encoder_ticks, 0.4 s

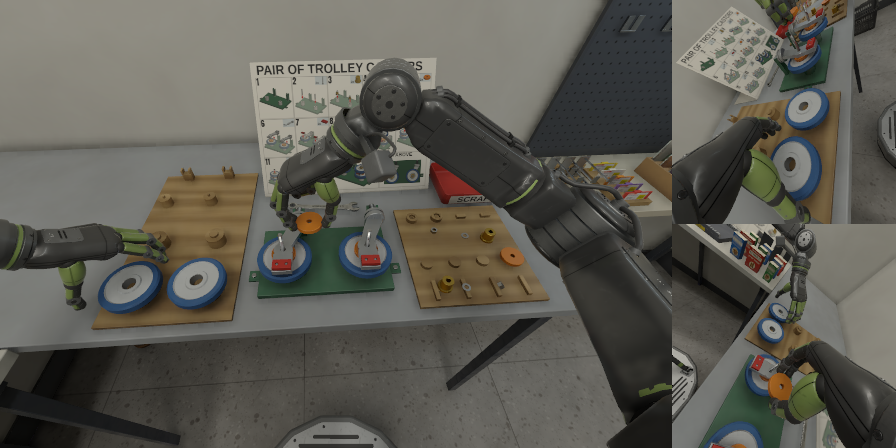R joints 75 19 -59 101 89 -81 -12, 410 47 151, -1 1 -100, 1 100 1, 37, tips 15 19 124, 24 70 126, 6 72 126, -10 43 56, -22 42 51. L joints 119 101 -120 120 102 -58 -30, 355 365 60, 1 0 -100, -69 72 -1, 96, tips 15 19 119, 21 -113 120, 4 -114 121, -12 -114 117, -28 -111 97. Torso joints 379. Base. Head 0 48. Camera 101 2 488, 67 0 -75, 0 -100 0
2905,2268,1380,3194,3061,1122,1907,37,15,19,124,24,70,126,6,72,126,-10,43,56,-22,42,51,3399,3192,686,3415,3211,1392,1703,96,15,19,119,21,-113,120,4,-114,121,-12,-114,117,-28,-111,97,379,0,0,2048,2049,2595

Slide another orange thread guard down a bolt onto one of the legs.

2917,2181,1342,3121,3057,1150,1865,22,16,29,123,23,65,125,6,67,124,-10,44,56,-22,42,51,3399,3192,687,3418,3210,1392,1706,96,15,19,119,21,-113,120,4,-114,121,-12,-114,117,-28,-111,98,379,0,0,2048,2051,2594
